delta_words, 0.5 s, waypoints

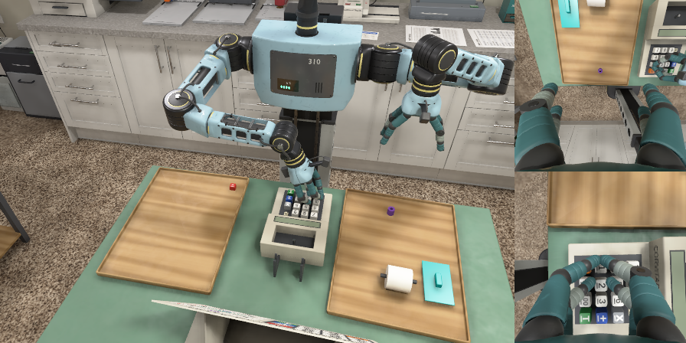R 136 843 851, 41 91 -10, -24 0 -97, 0, tips 19 -6 131, 19 7 131, -19 16 131, -19 -14 132. L 359 609 806, 0 100 0, -97 0 24, 112, tips 19 66 131, 19 -66 131, -19 -66 131, -19 66 131. Base. Camera 909, -2 66 75, 100 4 0

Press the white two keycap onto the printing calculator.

R left 1 down 4 tipaway 0 open 1t500497499i500500499m500497499r500503498 L right 0 B500500500
